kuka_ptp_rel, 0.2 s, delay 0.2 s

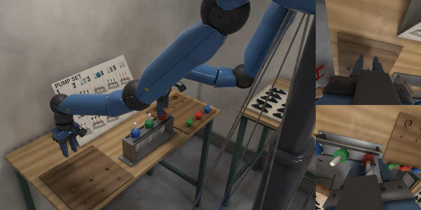R joints -31 9 92 0 -101 7, 430 -5 955, -1 0 -100, 40 -92 -1, 58. L joints 20 32 44 0 -76 -20, 573 394 887, 0 0 -100, 0 -100 0, 30. Torso joints 845. Base. Camera -261 859 1710, 53 -64 -55, -76 -65 2

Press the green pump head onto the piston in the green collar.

R: PTP_REL {A1 0.98, A2 -0.22, A3 2.97, A4 0.02, A5 -2.72, A6 -9.00}
